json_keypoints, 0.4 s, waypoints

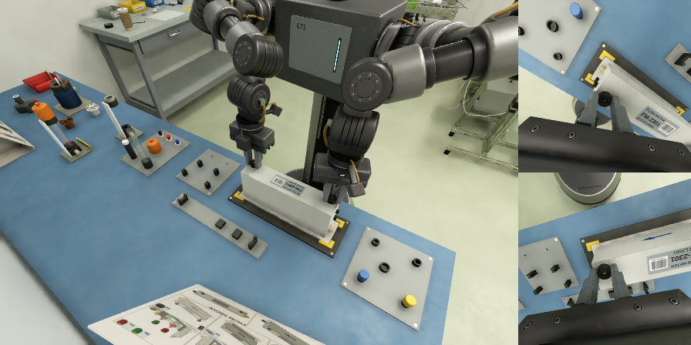R 517 79 134, 1 0 -100, -13 99 0, 22. L 479 310 135, 0 0 -100, 52 -86 0, 22. Base. Camera 854 445 623, -48 -49 -73, -68 73 -4
{"right": {"points": [515.9, 78.9, 254.1, 519.5, 58.7, 134.1, 514.1, 99.9, 134.2]}, "left": {"points": [478.8, 310.6, 255.2, 489.3, 292.3, 135.3, 467.8, 327.9, 135.2]}, "base": [0.0, 0.0, 0.000]}

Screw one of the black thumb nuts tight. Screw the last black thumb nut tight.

{"right": {"points": [515.5, 77.4, 253.9, 518.6, 49.2, 133.9, 511.3, 105.3, 133.9]}, "left": {"points": [478.3, 311.3, 254.9, 493.0, 287.4, 134.9, 463.5, 335.7, 135.0]}}
